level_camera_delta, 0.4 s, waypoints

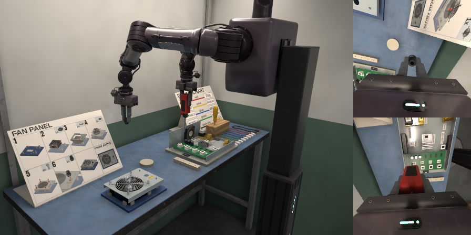R 59 349 1427, 0 100 0, 77 0 -63, 42. L -234 396 1257, 0 100 0, -87 0 50, 18. Base. Camera 622, 1 29 96, 100 -3 0

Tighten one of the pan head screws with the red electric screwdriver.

R501499501500500500490 L501500501500500500491 B495528500
